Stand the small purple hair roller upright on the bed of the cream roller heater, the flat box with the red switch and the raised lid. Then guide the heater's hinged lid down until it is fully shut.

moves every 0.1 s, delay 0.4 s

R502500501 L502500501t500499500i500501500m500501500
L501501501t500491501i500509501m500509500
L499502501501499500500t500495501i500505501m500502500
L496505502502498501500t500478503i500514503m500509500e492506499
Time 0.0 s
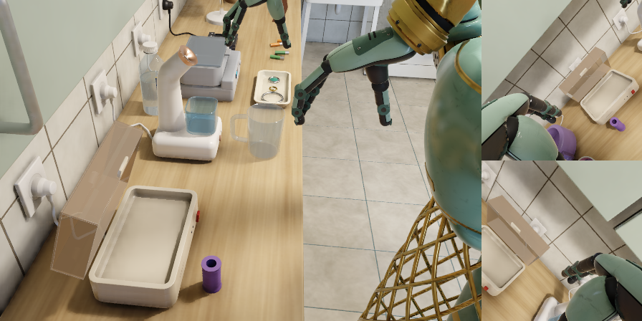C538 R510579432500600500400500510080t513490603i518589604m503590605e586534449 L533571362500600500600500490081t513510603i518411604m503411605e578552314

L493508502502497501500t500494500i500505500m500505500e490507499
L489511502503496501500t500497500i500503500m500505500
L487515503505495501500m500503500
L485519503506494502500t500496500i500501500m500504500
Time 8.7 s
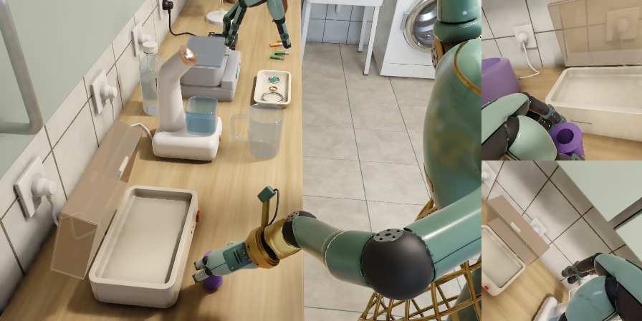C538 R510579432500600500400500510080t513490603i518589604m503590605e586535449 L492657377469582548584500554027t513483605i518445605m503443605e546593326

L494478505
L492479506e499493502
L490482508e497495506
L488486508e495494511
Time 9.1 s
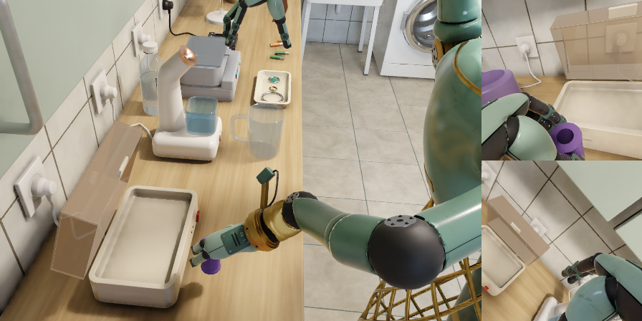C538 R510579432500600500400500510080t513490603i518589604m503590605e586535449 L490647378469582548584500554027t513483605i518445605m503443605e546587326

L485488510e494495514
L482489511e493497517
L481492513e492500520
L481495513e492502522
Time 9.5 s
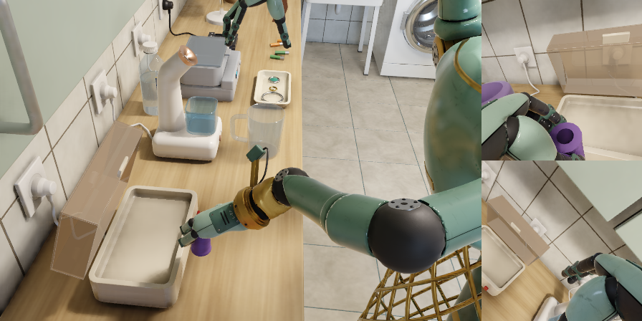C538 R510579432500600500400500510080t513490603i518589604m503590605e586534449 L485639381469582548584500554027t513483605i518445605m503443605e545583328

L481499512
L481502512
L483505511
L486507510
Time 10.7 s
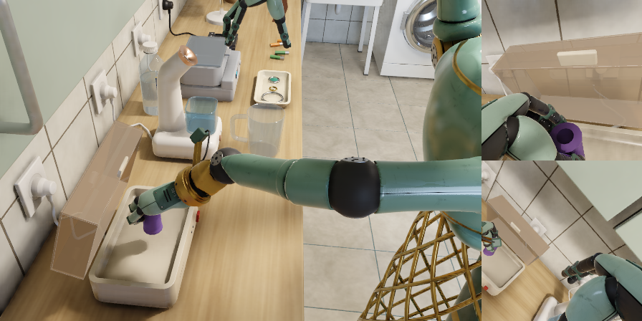C538 R510579432500600500400500510080t513490603i518589604m503590605e587534449 L463643393469582548584500554027t513483605i518445605m503443605e539591352

hold
hold
hold
hold
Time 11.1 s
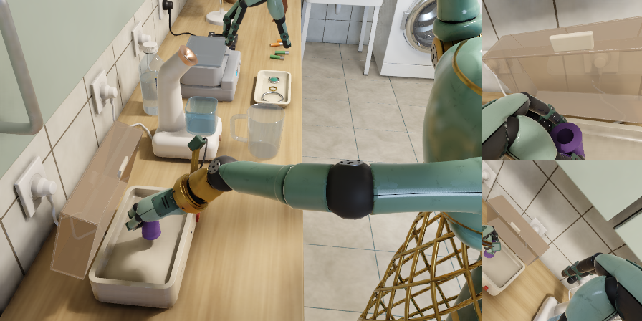C538 R510579432500600500400500510080t513490603i518589604m503590605e587534449 L462647394469582548584500554027t513483605i518445605m503443605e539593354

L504500499
L505500498
L505499498
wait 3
L504501500
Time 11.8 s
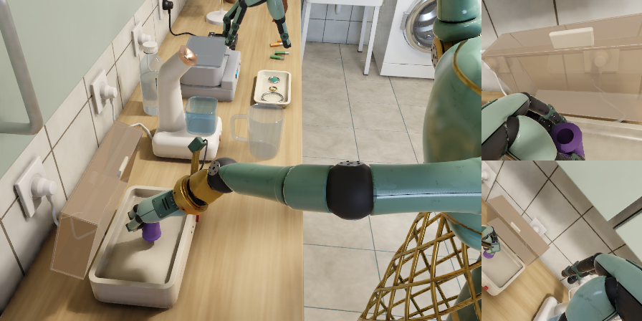C538 R510579432500600500400500510080t513490603i518589604m503590605e587534449 L462647393469582548584500554027t513483605i518445605m503443605e539593353

L504503500
L504504500
L504504500
L503503499
L503503499
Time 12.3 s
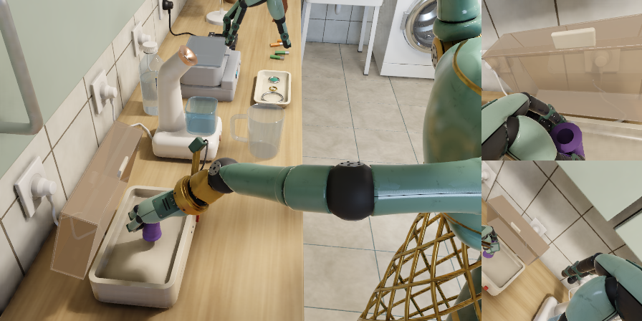C538 R510579432500600500400500510080t513490603i518589604m503590605e587534449 L463647393469582548584500554027t513483605i518445605m503443605e539593354

L504503499
L505502499
L504502499
L503502499
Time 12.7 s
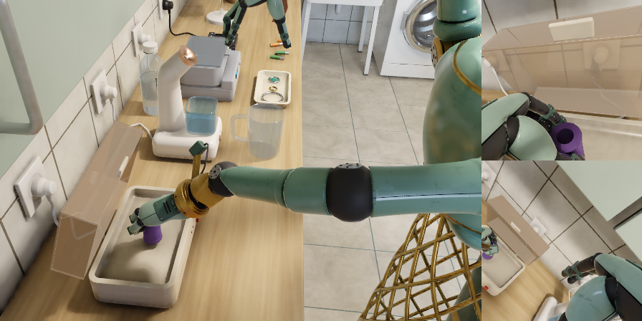C538 R510579432500600500400500510080t513490603i518589604m503590605e587534449 L462649393469582548584500554027t513483605i518445605m503443605e539594354

L504502500
L504502500
L504502499
L504502499
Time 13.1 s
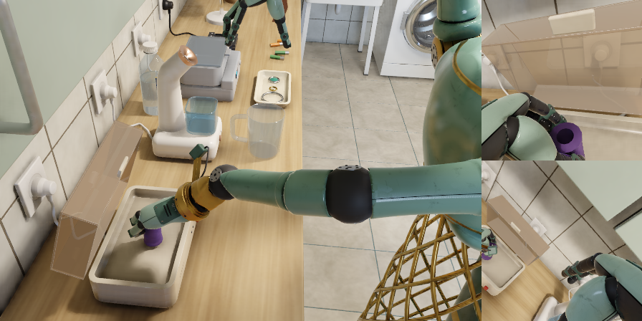C538 R510579432500600500400500510080t513490603i518589604m503590605e587534449 L463651393469582548584500554027t513483605i518445605m503443605e540596355

L504502499
L503502499
L503499500
hold
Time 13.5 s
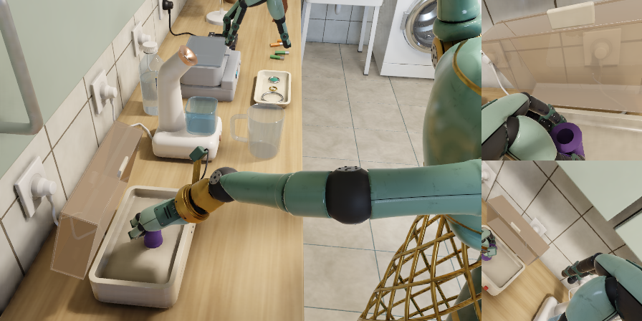C538 R510579432500600500400500510080t513490603i518589604m503590605e587534449 L463652393469582548584500554027t513483605i518445605m503443605e540596355

hold
hold
L504499499
hold
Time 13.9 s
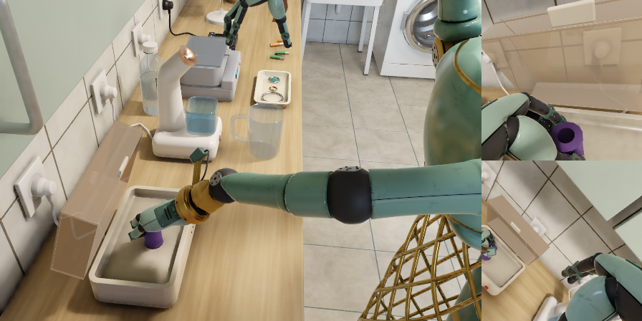C538 R510579432500600500400500510080t513490603i518589604m503590605e586534449 L463652393469582548584500554027t514483605i518445605m503444605e540596355

Lt500492499i499505499m501503499
Lt500498500i500501500m500501500
Lt500501500i500499500m500499500
Lt500502500i500497500m500497500
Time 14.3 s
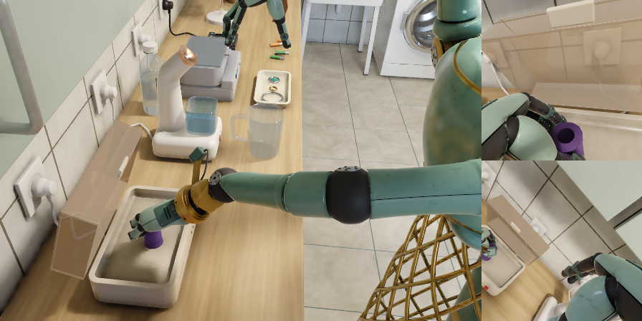C538 R510579432500600500400500510080t513490603i518589604m503590605e587534449 L463652393469582548584500554027t514483605i518445605m503444605e540596355

Lt500503500i500496500m500496500
Lt500505500i500493500m500493500
Lt500512500i500485500m500486500
Li500485500m500485500
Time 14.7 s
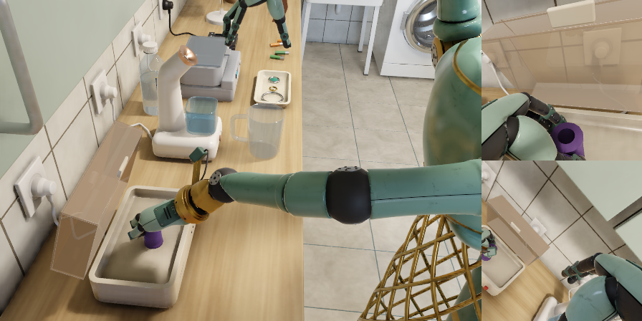C538 R510579432500600500400500510080t513490603i518589604m503590605e587534449 L463652393469582548584500554030t514485605i518443605m504442606e540596355

Lt499507500
Lt499503499
L504499499
L504496499
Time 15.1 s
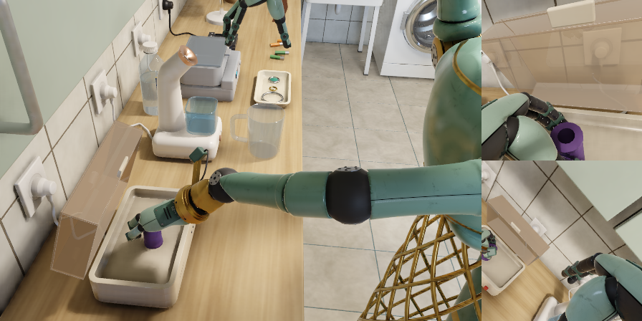C538 R510579432500600500400500510080t513490603i518589604m503590605e587534449 L463652393469582548584500554052t514494605i518430606m504430606e540596355

L505491498
L506486497i499499500
L507482496
L508481496
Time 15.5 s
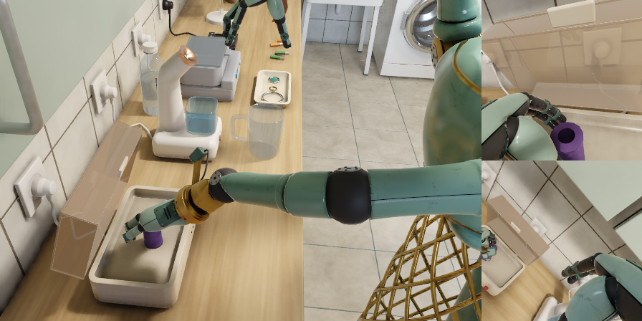C538 R510579432500600500400500510080t513490603i518589604m503590605e587534449 L463651393469582548584500554060t513497604i518426606m504424606e540596355

L508482496
L508484496
L508487497
L507491499
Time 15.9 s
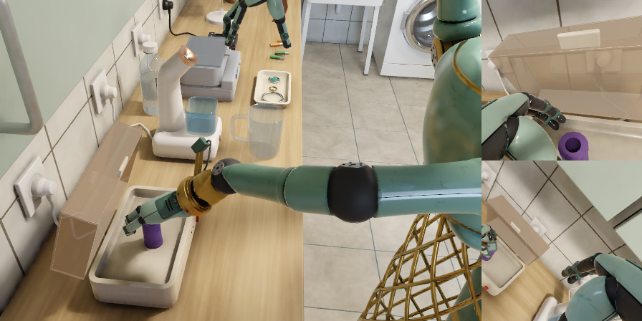C538 R510579432500600500400500510080t513490603i518589604m503590605e587534449 L464644392469582548584500554060t513497604i517425606m504424606e539590350

L505494499
hold
hold
hold
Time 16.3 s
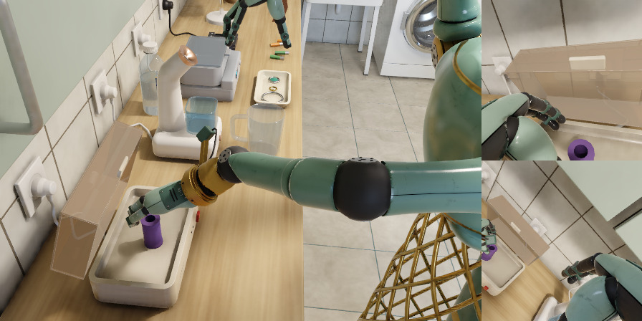C538 R510579432500600500400500510080t513490603i518589604m503590605e587534449 L467638390469582548584500554060t513497604i517425606m504424606e540585346

hold
hold
L502500501
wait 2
L503499500t500497501m500501500
L504497499498501501500t500488501i500509500m500510500
